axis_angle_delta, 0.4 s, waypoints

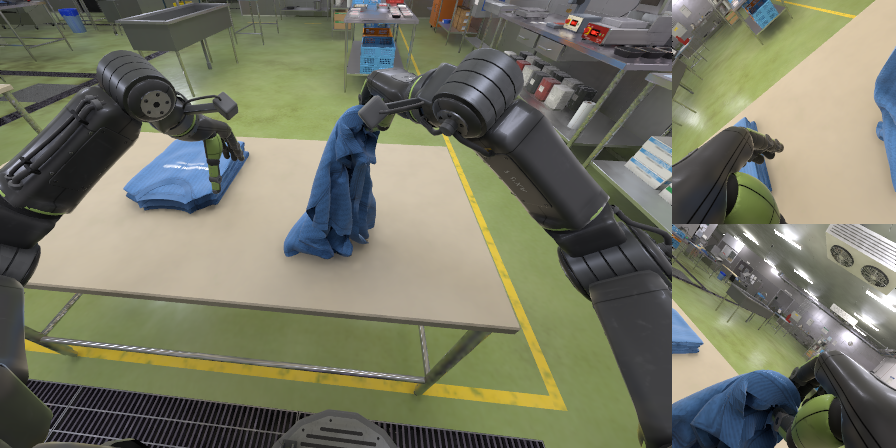R 560 -5 1128, 48 24 -85, 75 39 53, 4, tips 17 45 120, 20 64 126, 4 63 126, -12 56 122, -28 59 109. L 536 283 1024, 0 0 -100, -100 0 0, 96, tips 15 12 123, 21 -106 124, 4 -106 125, -13 -107 122, -28 -104 102. Base. Head 6 46. Camera 104 9 1334, 69 7 -72, 10 -100 0

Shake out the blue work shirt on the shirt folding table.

right position: 1.7 0.3 9.6; rotation: 0.44 -0.89 -0.14 9.8; gripper: 0.0; thumb: 0.2 2.0 -1.0; index: -0.1 -2.0 -0.7; middle: 0.1 -0.9 -0.4; ring: 0.0 0.0 0.0; little: 0.0 -0.1 0.0
left position: 0.0 0.0 0.0; rotation: 0.47 -0.86 -0.22 0.1
base: 0.0 0.0 0.0
head: 0.1 0.1
